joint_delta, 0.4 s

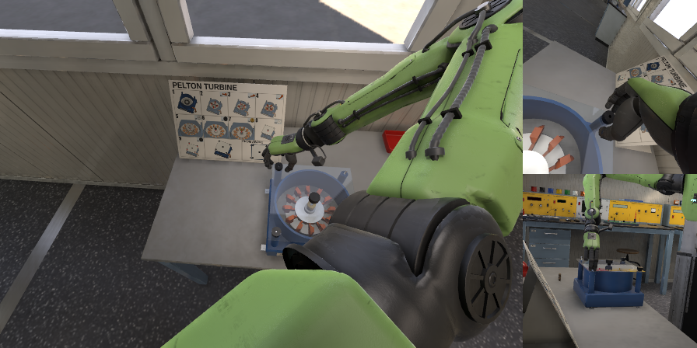R joints -51 106 116 -5 80, 391 -329 171, 1 1 -100, 83 56 2, 40, tips 16 20 124, 24 74 126, 6 74 126, -10 40 66. Torso joints 749. Base. Head -37 57. Camera 105 -42 751, 43 -33 -84, -61 -80 0

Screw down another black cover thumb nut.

R484555449632411499t499499500i500500500m500500500r500500500 B500500500
